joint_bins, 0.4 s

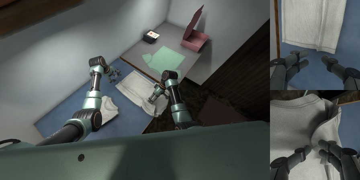R joints 10 2 85 24 -108 -120, 418 -171 819, -24 35 -91, -50 75 42, 14, tips 0 -16 145, 12 15 147, -12 15 147. L joints 28 -10 69 10 -85 -42, 610 80 877, 20 -33 -92, -66 66 -37, 25, tips 0 22 145, 12 -21 147, -12 -21 147. Torso joints 796. Base. Camera 119 -8 1540, 49 -5 -87, -11 -99 0

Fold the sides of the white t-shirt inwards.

127 126 124 126 133 126 28 128 128 128 128 128 128 128 128 128 128 128 128 128 128 128 51 128 128 128 128 128 128 128 128 128 128 128 128 128
